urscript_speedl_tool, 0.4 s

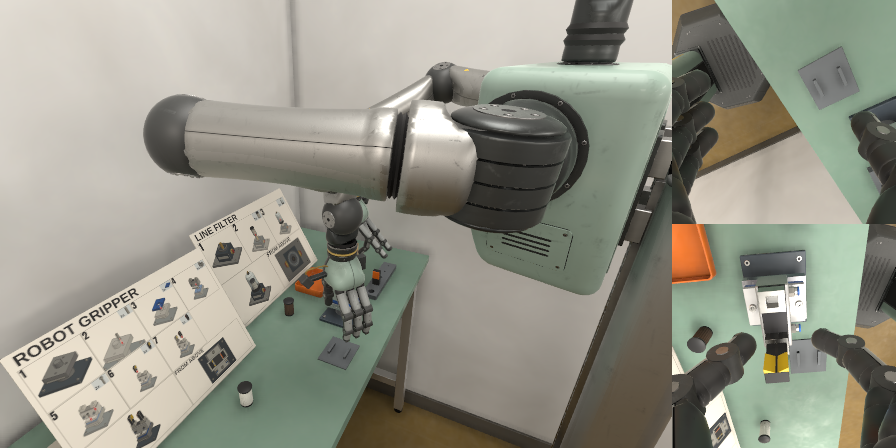R 44 497 896, 3 100 0, 90 -3 -44, 39, tips 0 -30 145, 23 100 132, 0 28 147, -23 102 129. L 12 511 627, 0 100 0, -49 0 87, 99, tips 0 59 145, 23 -58 147, 0 -58 147, -23 -58 147. Base. Camera 714, 0 43 90, 100 0 0

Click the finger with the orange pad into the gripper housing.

speedl(in_tool([0.219, 0.040, 0.071, -0.01, -0.02, 0.00]), a=5) # right
rq_move(174) # right
set_thumb([0.000, 0.000, 0.000]) # right
set_index([0.000, 0.000, 0.000]) # right
set_middle([0.000, 0.000, 0.000]) # right
set_ring([0.000, 0.000, 0.000]) # right
speedl(in_tool([-0.003, 0.001, 0.000, 0.00, 0.00, 0.00]), a=5) # left
rq_move(53) # left
set_thumb([0.000, 0.000, 0.000]) # left
set_index([0.000, 0.000, 0.000]) # left
set_middle([0.000, 0.000, 0.000]) # left
set_ring([0.000, 0.000, 0.000]) # left
set_base([0.000, 0.000, 0.000])
